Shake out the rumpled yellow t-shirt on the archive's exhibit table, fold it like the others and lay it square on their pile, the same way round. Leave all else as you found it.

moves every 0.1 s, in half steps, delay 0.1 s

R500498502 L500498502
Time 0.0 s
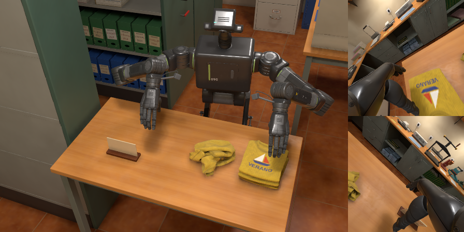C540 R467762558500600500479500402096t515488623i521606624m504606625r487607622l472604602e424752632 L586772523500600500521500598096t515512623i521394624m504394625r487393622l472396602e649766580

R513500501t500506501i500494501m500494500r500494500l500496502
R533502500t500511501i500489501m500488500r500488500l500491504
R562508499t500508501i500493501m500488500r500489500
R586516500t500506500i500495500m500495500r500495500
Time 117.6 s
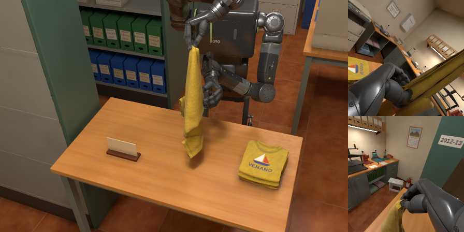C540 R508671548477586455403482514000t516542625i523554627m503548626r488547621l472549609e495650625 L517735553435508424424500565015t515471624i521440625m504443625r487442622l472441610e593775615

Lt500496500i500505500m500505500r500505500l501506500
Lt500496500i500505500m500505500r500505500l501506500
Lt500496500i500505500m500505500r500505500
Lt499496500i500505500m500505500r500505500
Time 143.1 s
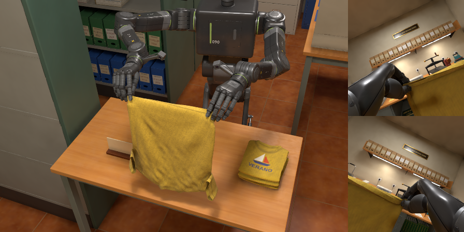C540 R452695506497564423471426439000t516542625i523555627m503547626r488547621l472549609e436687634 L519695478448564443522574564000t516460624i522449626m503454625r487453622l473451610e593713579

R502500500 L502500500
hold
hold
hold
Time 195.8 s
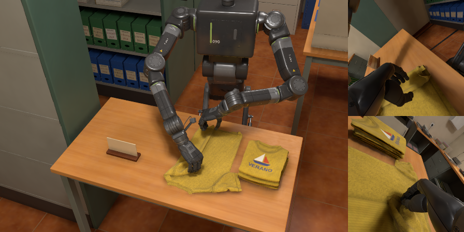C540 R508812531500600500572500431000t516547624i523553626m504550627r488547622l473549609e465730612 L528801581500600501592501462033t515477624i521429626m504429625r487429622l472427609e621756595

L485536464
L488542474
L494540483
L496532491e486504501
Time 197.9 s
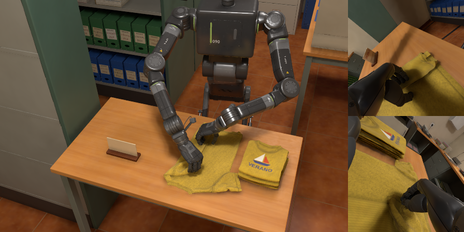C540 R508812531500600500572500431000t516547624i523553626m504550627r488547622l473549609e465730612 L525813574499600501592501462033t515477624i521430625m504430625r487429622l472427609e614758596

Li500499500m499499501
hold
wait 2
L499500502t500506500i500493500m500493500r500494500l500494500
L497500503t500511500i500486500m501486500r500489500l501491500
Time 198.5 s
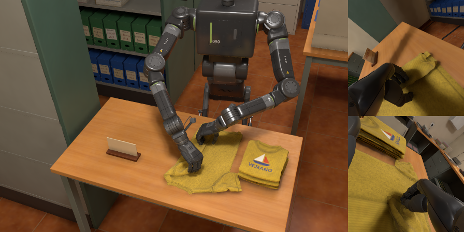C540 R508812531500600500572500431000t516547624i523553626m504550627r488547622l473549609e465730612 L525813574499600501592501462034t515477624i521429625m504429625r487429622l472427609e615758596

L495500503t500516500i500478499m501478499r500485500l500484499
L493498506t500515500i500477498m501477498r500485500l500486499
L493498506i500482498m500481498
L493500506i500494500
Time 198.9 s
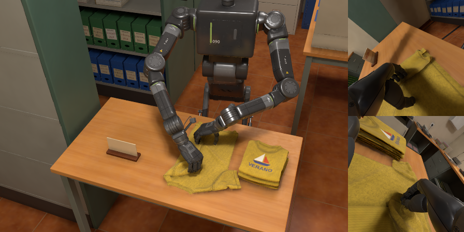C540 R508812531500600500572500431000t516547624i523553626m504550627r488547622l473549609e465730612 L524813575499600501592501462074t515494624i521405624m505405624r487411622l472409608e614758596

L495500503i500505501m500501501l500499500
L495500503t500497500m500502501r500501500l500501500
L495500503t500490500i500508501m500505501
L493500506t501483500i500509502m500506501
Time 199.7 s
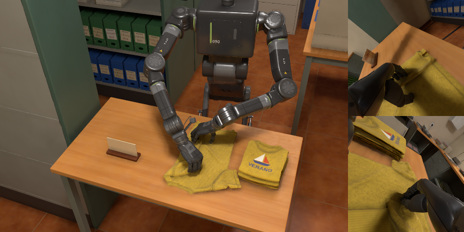C540 R507812531500600500572500431000t516547624i523553626m504550627r488547622l473549609e465730612 L521814576499600501592501462054t516479624i521413626m505408625r487411622l472411609e612759596

L497500503t499502501m499504500
Lr500504500l500503500
Li500502500m500502500r500503500l500502500
Lm500502500r500503500l500503500
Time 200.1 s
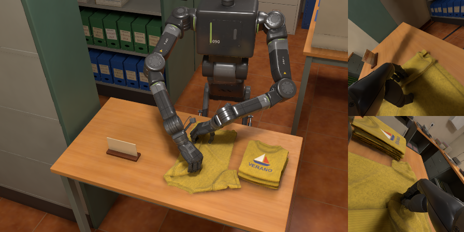C540 R508812531500600500572500431000t516547624i523553626m504550627r488547622l473549609e465730612 L520814576499600501592501462052t515481624i521417625m504413625r487418622l472416609e611759596

hold
hold
L502490501t501490498i500507500m500504500r500501500
L502480501498500499500t502475493i500515498m500509499
L503466503t504461485i500523496m500513498r500502500l500501500
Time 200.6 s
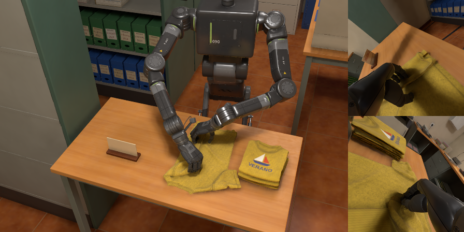C540 R508812531500600500572500431000t516547624i523553626m504550627r488547622l473549609e465730612 L520813576499600501592501462043t516476624i521421625m504416625r488421622l472419609e611759596

L503458505498500499500t504465484i500522495m500514498r500505500l500504500
L504458509t498522506i500494502m500504501r500504500
L502470510m500499502
L502486508500498498500
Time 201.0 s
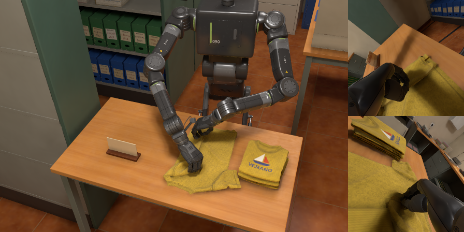C540 R508812531500600500572500431000t516547624i523553626m504550627r488547622l473549609e465730612 L521806577500600499592500462012t517458619i521434624m504428624r488425622l472423609e613757595

hold
hold
L502498508500500502500t500499500i500501500m500501500r500501500
L504496517501500506500t500495500r500502500l500502500
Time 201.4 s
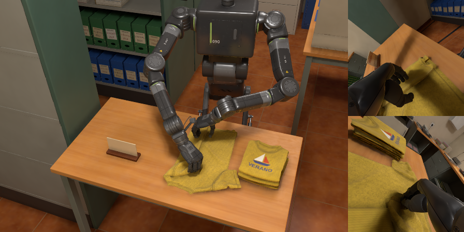C540 R508812531500600500572500431000t516547624i523553626m504550627r488547622l473549609e465730612 L521805577501600499593499463039t515480624i521426625m504426625r488425622l472423609e613756594

L507496529505500511500t501491499i500503500m500502500
L508496535505500513500t500498500i500501500m500501500
L507498539506500515500t500503500
L508500543506500517500
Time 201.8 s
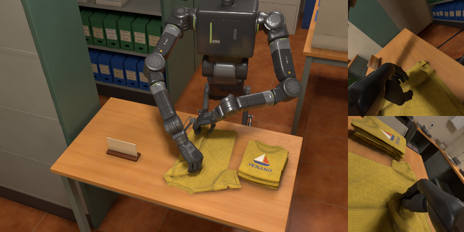C540 R508812531500600500572500431000t516547624i523553626m504550627r488547622l473549609e465730612 L522805584493600502593508463032t515475624i521428625m504428625r488427622l472425609e619759598

L509500545508502515500
L510500543507502513500
L510506543
L510518543
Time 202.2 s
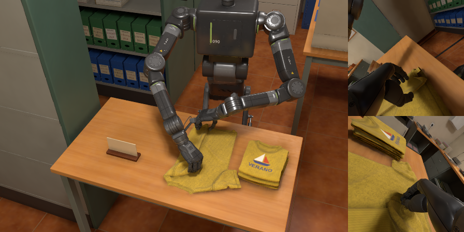C540 R508812531500600500572500431000t516547624i523553626m504550627r488547622l473549609e465730612 L523805592484599507591517463036t515478624i521428625m504428625r488427622l472425609e624763602

L506524534
L503526522
L500524510
L499520506
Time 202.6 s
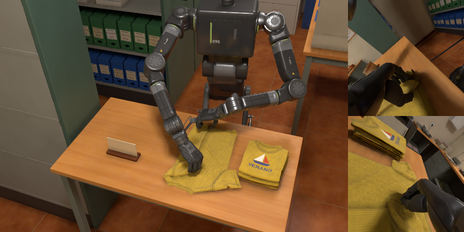C540 R508812531500600500572500431000t516547624i523553626m504550627r488547622l473549609e465730612 L524810597484599507591517463036t515478624i521428625m504428625r488427622l472425609e626765605

L501512504
hold
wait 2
Lt500498500i500502500m500502500r500503500l500502500
L500500502t500496500i500505500m500505500r500505500l500504500
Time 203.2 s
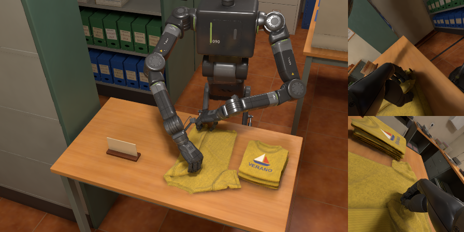C540 R508812531500600500572500431000t516547624i523553626m504550627r488547622l473549609e465730612 L524812597484599507591517463036t515478624i521428625m504428625r488427622l472425609e626766606

Lt500496500r500505500l500504500
Lt500496500i500505500m500505500r500505500l500505500
Lt500496500i500505500m500505500r500505500l500505500
Lr500505500l500505500
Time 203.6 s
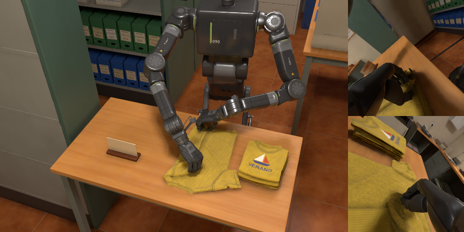C540 R508812531500600500572500431000t516547624i523553626m504550627r488547622l473549609e465730612 L524812597484599507591517463026t515474624i521433625m504433625r488433622l472430609e626766606

Lt500496500i500505500m500505500r500505500l500506500
Lt500496500i500505500m500505500r500505500l500506500
Lt500496500i500505500m500505500r500505500l500506500
Lt500496500i500505500m500505500r500506500l500506500
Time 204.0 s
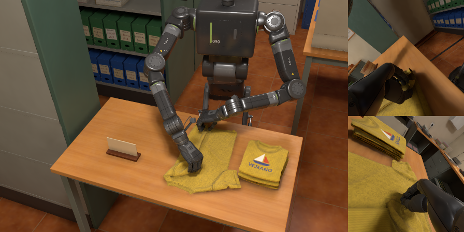C540 R508812531500600500572500431000t516547624i523553626m504550627r488547622l473549609e465730612 L524812597484599507591517463016t515470624i521439625m504439625r488439622l472437610e626766606

Lt500496500i500505500m500505500r500506500l500506500
Lt500496500i500505500m500505500r500506500l500506500
Lt500495500i500506500m500505500r500506500l501506500
Lt500495500i500506500m500505500r500506500l501506500
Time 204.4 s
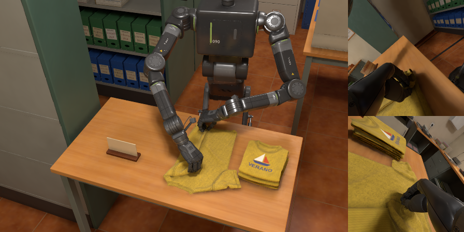C540 R508812531500600500572500431000t516547624i523553626m504550627r488547622l473549609e465730612 L524812597484599507591517463006t515465624i521445626m504445625r488446622l472444610e626766606

Lt500495500i500507499m500505500r500505500l501505500
Lt500494500i500507498m500505500
Lt500493500m500504500
Li500504499m500501500
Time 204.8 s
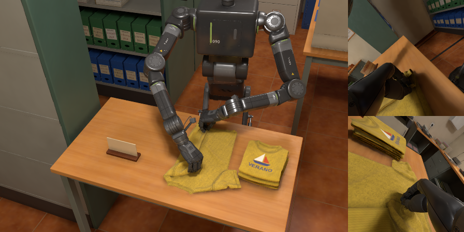C540 R508812531500600500572500431000t516547624i523553626m504550627r488547622l473549609e465730612 L524812597484599507591517463000t515463625i521448626m504451626r487453622l473451610e626766606

Lt502478492i498512495m500505497
Lt504462481i497522490m501511494
Lt507452470i496529485m501514492
hold
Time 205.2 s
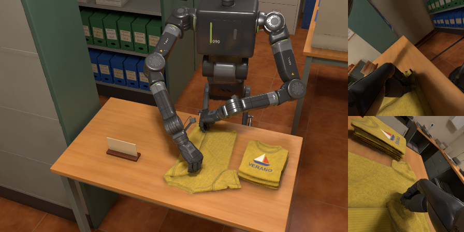C540 R508812531500600500572500431000t516547624i523553626m504550627r488547622l473549609e465730612 L524812597484599507591517463000t514460625i521448626m503452626r488453622l473451610e626766606

Lm502513492
hold
Lt508458473m501515491
hold
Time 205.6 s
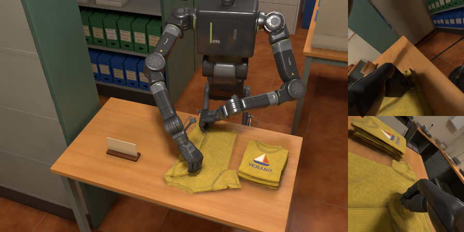C540 R508812531500600500572500431000t516547624i523553626m504550627r488547622l473549609e465730612 L524812597484599507591517463000t513455624i522452625m504451626r488453622l473451610e626766606

R500496502
R499488502 L499494502t509461474i496522487
R497476505 L497486503500500502500
R493462506 L493476504501500504500
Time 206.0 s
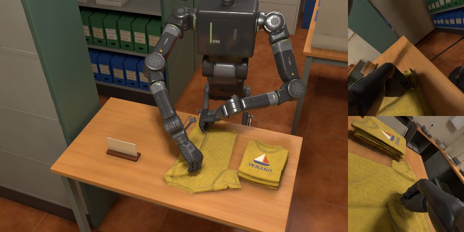C540 R507811531500600500572500431000t516547624i523553626m504550627r488547622l473549609e465730612 L524812597484599507591517463000t513452623i521455624m503450627r488453622l473451610e626766606

R490452509 L491470504
R484450510 L487468507501500504500
R478450511498502500500 L483470508t508467477
R473454515498502499500 L480472511500500498500
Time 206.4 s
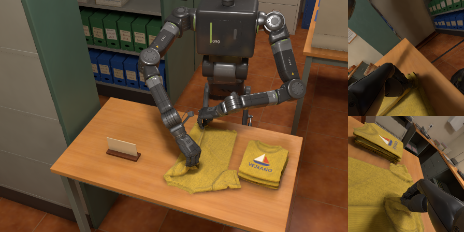C540 R505802532500600500572500430000t516547624i523553626m504550627r488547622l473549609e460724613 L522807598482598508591520463000t513449621i522454624m503449628r488453622l473451610e625766605

R467456518495502497500e456468521 L476476510497500495500
R460460522495502495500e451472528 L472478513496500493500
R454462523495502495500e450478533 L470482513496500491500
R448468525497502495500e451488537 L469482516496500491500
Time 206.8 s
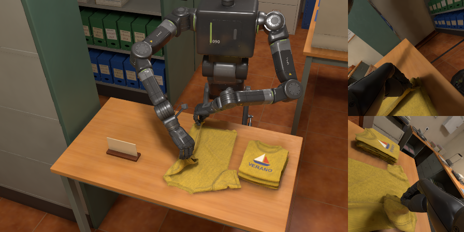C540 R497794536503600496571496429000t516547624i523553626m504550627r488547622l473549609e448717619 L516802600486599506591515463000t513449621i522454624m503449628r488453622l473451610e619764602

R446474525497504495500 L467486516496500491500
R446482525494504493500 L467490516496500491500
R448490525494502493500 L465496517495500489500
R449498527492502494500 L464500515493500487500
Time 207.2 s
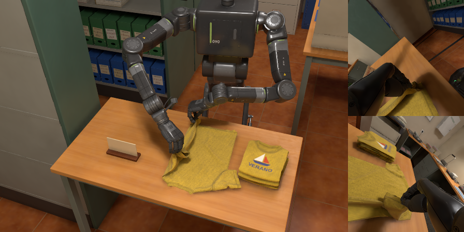C540 R488790540506600493569491428000t516547624i523553626m504550627r488547622l473549609e441716625 L510800602492600503592509462000t513449621i522454624m503449628r488453622l473451610e613763600

R447500527492504494500 L463502517492500485500
R447502527492504494500 L462504520494500485500
R446502525492504492500e470520544 L462506520494500485500
R448506525492502492500e474520543 L463510517495500487500
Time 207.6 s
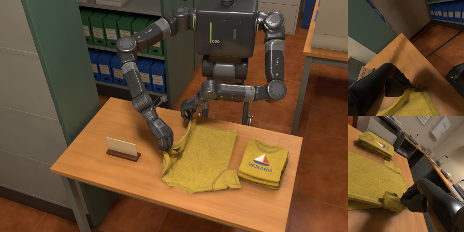C540 R476791545511599487567483427000t516547624i523553626m504550627r488547622l473549609e432720636 L502802606503600499592497462000t513449621i522454624m503449628r488453622l473451610e599761599

R448508525492504492500 L466510514493500487500
R454512523492504492500 L468512514493500489500
R456520523492504492500 L473514515496500491500
R460530520492504494500 L477518514496500493500e460482497
